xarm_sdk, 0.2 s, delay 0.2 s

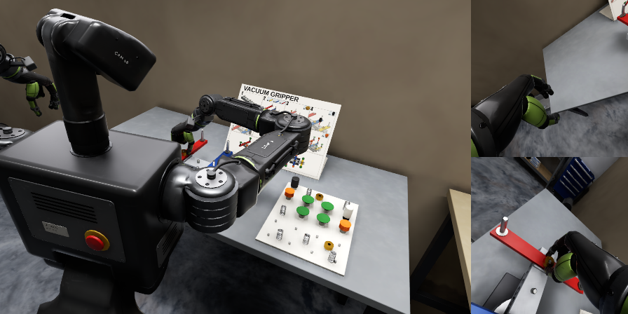R 469 30 110, -1 0 -100, 16 99 0, 7, tips 6 31 123, 17 62 125, 7 44 65, -10 41 57, -21 40 52. L 328 422 265, 0 0 -100, -100 0 0, 42, tips 15 -19 124, 23 -76 125, 6 -76 125, -10 -40 66, -21 -39 59. Base. Camera -357 -344 660, 83 18 -53, 25 -97 6
right.set_servo_cartesian([469.1, 30.2, 110.2, -179.9, -0.4, 170.8])
right.set_gripper_position(64)
right.move_thumb(6.1, 30.7, 123.4)
right.move_index(16.9, 62.2, 124.8)
right.move_middle(6.7, 43.5, 64.9)
right.move_ring(-9.6, 41.2, 57.4)
right.move_little(-21.3, 40.1, 52.5)
left.set_servo_cartesian([327.7, 422.3, 264.9, 180.0, 0.0, -89.8])
left.set_gripper_position(373)
left.move_thumb(15.1, -18.6, 124.4)
left.move_index(23.3, -75.8, 125.3)
left.move_middle(6.1, -75.7, 125.2)
left.move_ring(-9.8, -40.2, 65.7)
left.move_little(-21.1, -38.7, 59.3)
base.move(0.0, 0.0, 0.0)

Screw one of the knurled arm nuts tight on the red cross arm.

right.set_servo_cartesian([469.6, 30.3, 110.2, -180.1, -0.2, 169.8])
right.set_gripper_position(0)
right.move_thumb(24.1, 61.7, 110.3)
right.move_index(20.7, 35.7, 112.8)
right.move_middle(6.7, 44.5, 62.5)
right.move_ring(-9.8, 41.5, 56.7)
right.move_little(-21.1, 40.6, 51.8)
left.set_servo_cartesian([328.3, 421.8, 264.8, 180.0, 0.0, -89.8])
left.set_gripper_position(377)
left.move_thumb(15.0, -18.7, 124.4)
left.move_ring(-9.9, -40.2, 65.9)
left.move_little(-21.6, -38.7, 59.3)
base.move(0.1, -0.1, 0.0)
